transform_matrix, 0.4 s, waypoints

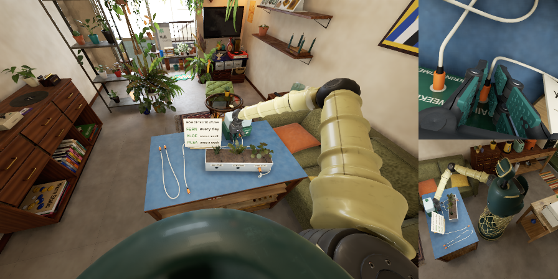R 810 -343 61, 8 1 -100, -6 100 0, 13. Base. Head -11 48. Camera 127 -17 852, 66 -13 -74, -20 -98 0
matrix: -0.995 -0.058 0.075 0.810 -0.057 0.998 0.009 -0.343 -0.076 0.004 -0.997 0.061; gripper: 0.013
base: 0.000 0.000 0.000
head: -0.201 0.833

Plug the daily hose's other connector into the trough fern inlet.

matrix: -0.995 -0.059 0.083 0.811 -0.058 0.998 0.009 -0.342 -0.084 0.004 -0.996 0.066; gripper: 0.028
base: 0.000 0.000 -0.001
head: -0.202 0.833
